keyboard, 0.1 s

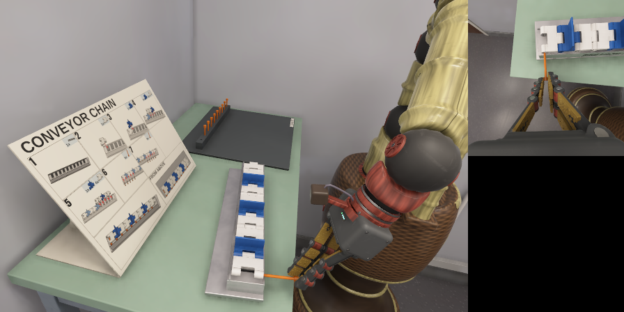R 154 427 316, -37 93 4, 10 0 99, 8. Camera 485, 3 51 86, 100 -6 0

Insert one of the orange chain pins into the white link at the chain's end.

> a2 x8
